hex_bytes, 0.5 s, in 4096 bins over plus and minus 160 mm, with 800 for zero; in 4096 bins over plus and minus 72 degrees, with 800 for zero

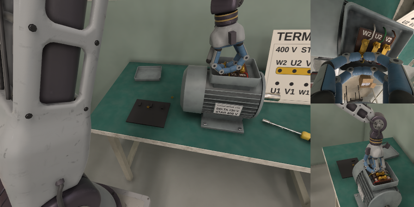R 218 307 472, 20 97 -13, 98 -19 5, 4, tips 19 -10 130, 18 10 132, -18 5 129, -18 -5 129. Base. Camera 535, -5 68 73, 100 7 0

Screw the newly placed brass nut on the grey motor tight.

80C7B57F085479CA23FFF800800800800800800800800800800800800800800800
